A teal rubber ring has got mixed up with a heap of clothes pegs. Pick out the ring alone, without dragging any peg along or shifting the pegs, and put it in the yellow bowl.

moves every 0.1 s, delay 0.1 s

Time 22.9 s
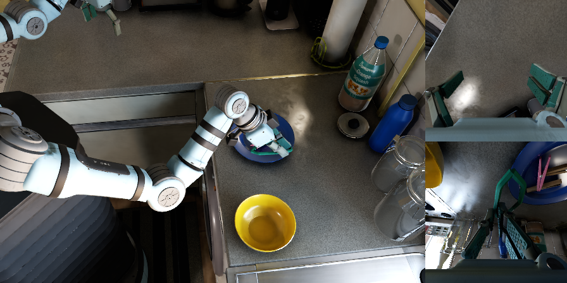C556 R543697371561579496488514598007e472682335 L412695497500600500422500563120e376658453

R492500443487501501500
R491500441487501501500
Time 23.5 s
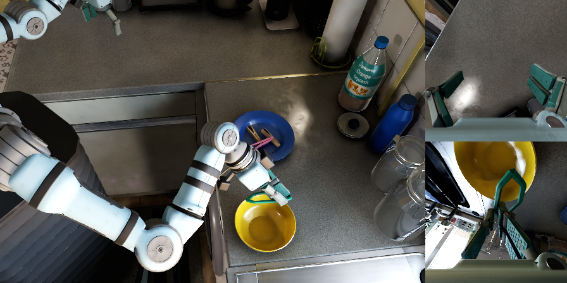C556 R538696337562575477489538592007e473670301 L412695497500600500422500563120e376657453

R497532481496501502500
R499536493
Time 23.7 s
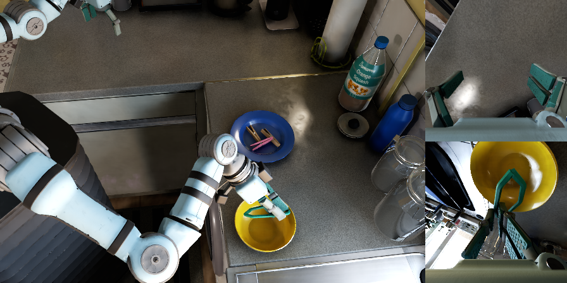C556 R537702332561575474489540591007e471669297 L412695497500600500422500563120e376658453

R500533500
R499528501
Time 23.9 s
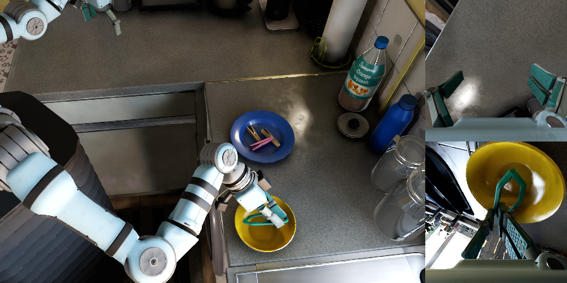C556 R537709332560575473489541591007e469673298 L412695497500600500422500563120e376658453

R498523500
R499518500
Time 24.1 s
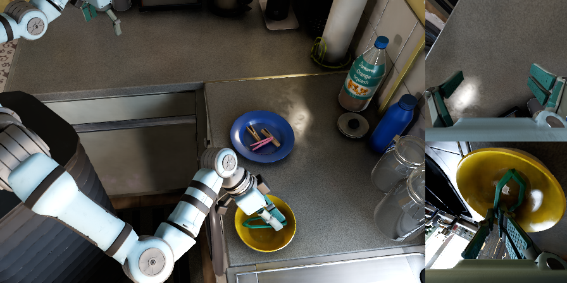C556 R537712332560575473489541591007e468675298 L412695497500600500422500563120e376658453

R500511500
R499507501
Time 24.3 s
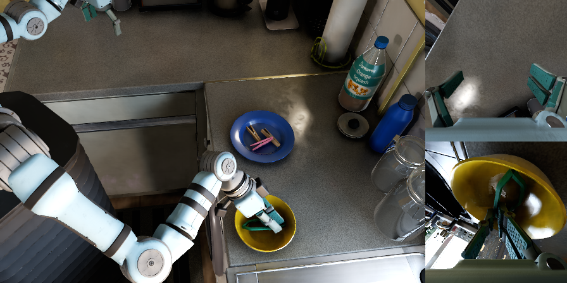C556 R537714332560575473489541591007e467676299 L412695497500600500422500563120e376658453

hold
hold
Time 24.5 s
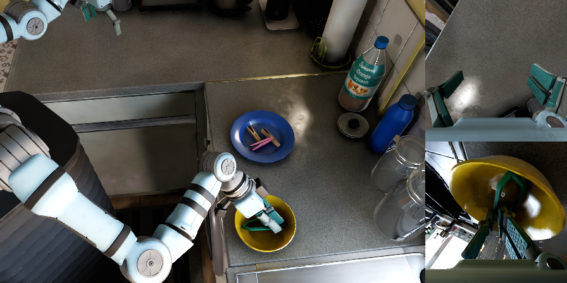C556 R537714332560575473489541591007e467676299 L412695497500600500422500563120e376658453

R501505500500499500515
R500504500
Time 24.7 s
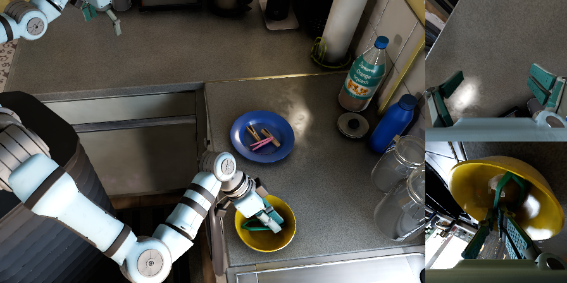C556 R537714332560575474489541591008e467676299 L412695497500600500422500563120e376658453

R497499501
R493493503500500500532
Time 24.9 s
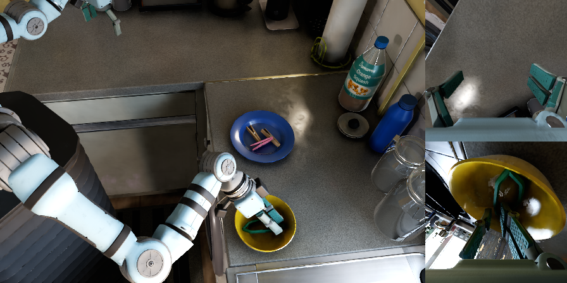C556 R536712333561575474488540591025e468676298 L412695497500600500422500563120e376658453

R490485504
R487480504
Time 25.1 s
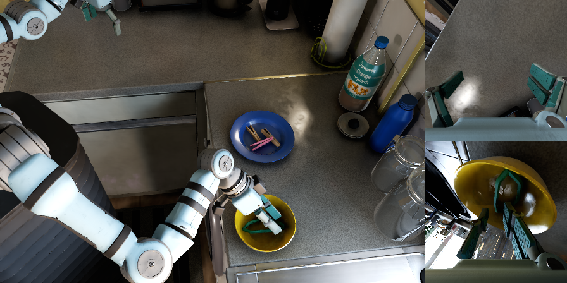C556 R535709333561575474489540591047e468674297 L412695497500600500422500563120e376658453

R484474503500500500500
R482470502
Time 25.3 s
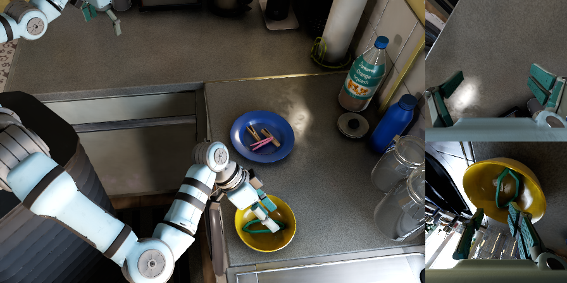C556 R531703334561575474488540591050e470669295 L412695497500600500422500563120e376658453

R483470501
R484472500
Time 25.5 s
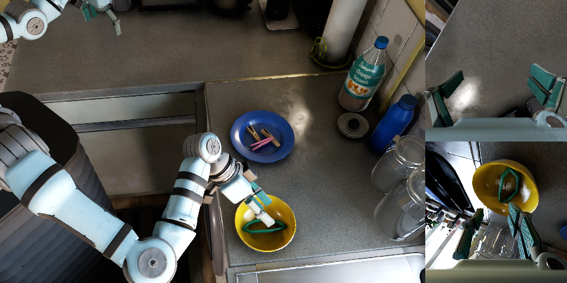C556 R528695335561575475488540591050e472662293 L412695497500600500422500563120e376658453

R488480499
R492488499
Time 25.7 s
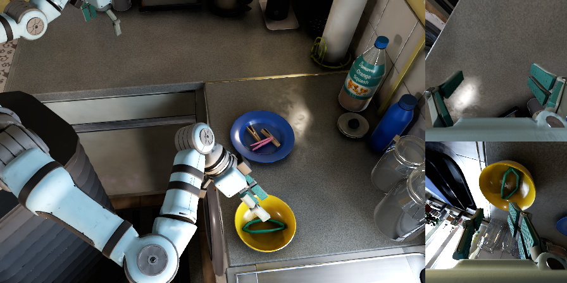C556 R524689335561575475488540591050e474655292 L412695497500600500422500563120e376658453

R496496500
hold
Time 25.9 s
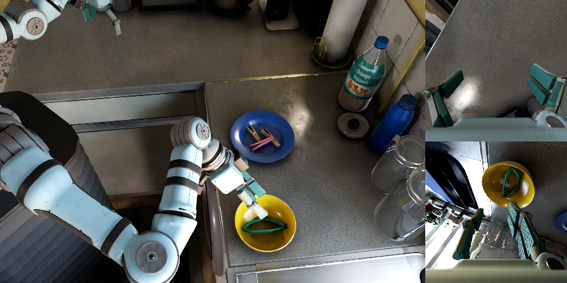C556 R524688335561575474488540591050e474653292 L412695497500600500422500563120e376658453

hold
R500505499
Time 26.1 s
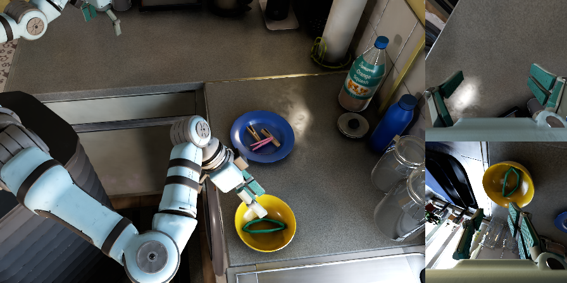C556 R524688335561575474488540591050e474654292 L412695497500600500422500563120e376658453

hold
hold
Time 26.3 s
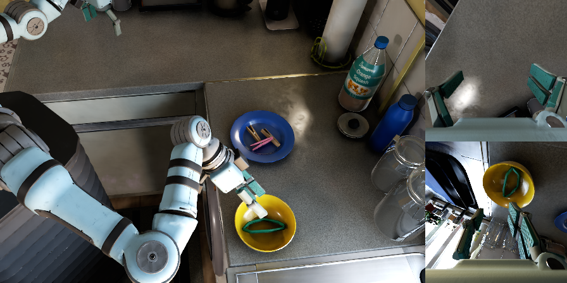C556 R524688335561575474488540591050e474653292 L412695497500600500422500563120e376658453

hold
hold
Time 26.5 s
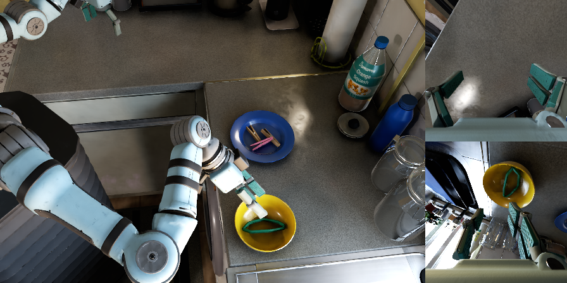C556 R524687335561575474489540591050e474653292 L412695497500600500422500563120e376658453

hold
hold
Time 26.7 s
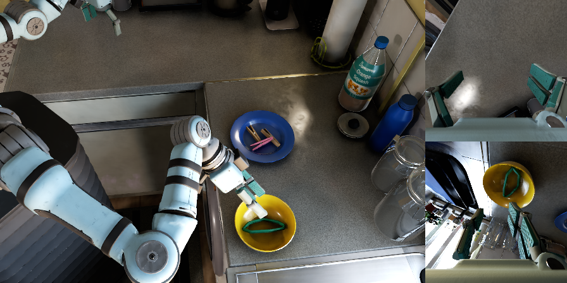C556 R524687335561575474489540591050e474653292 L412695497500600500422500563120e376658453

hold
hold
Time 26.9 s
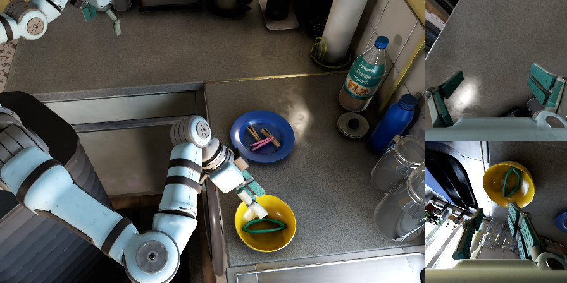C556 R524688335561575474489540591050e474653292 L412695497500600500422500563120e376658453

hold
hold
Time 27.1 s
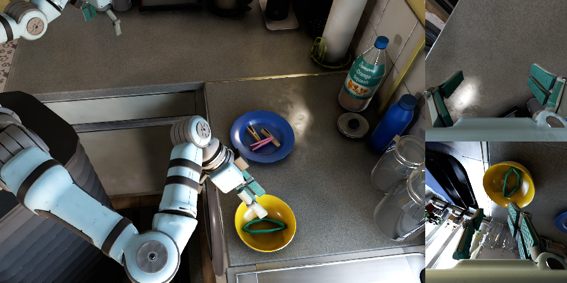C556 R524687335561575474489540591050e474653292 L412695497500600500422500563120e376658453

done
